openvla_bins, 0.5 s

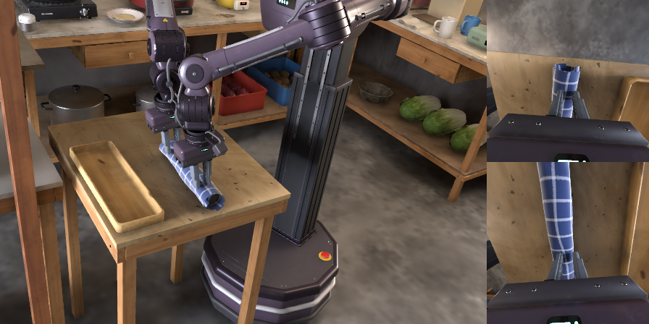R -186 -39 1356, 0 80 60, -86 31 -41, 18. L -101 46 1243, 0 80 60, -85 31 -42, 18. Camera 774, 12 -84 -54

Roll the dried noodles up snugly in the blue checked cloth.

115 132 121 128 128 128 42 115 132 121 128 128 128 42
